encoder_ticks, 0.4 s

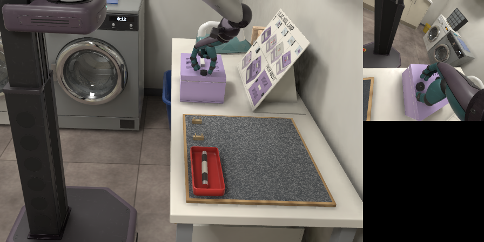R joints 31 81 53 78 -33 71 -121, 493 66 130, 2 0 -100, -79 61 -1, 39, tips 15 20 124, 23 74 125, 6 74 125, -10 40 66, -22 39 60. Torso joints 878. Base. Camera 369 -1260 685, 4 86 -50, 100 -1 5
2396,2966,2654,2939,1675,2850,672,39,15,20,124,23,74,125,6,74,125,-10,40,66,-22,39,60,878,0,0,2048

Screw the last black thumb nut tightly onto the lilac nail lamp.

2230,2971,2631,2878,1467,3079,258,39,15,20,124,23,73,126,7,73,125,-10,40,66,-21,39,60,877,0,0,2048
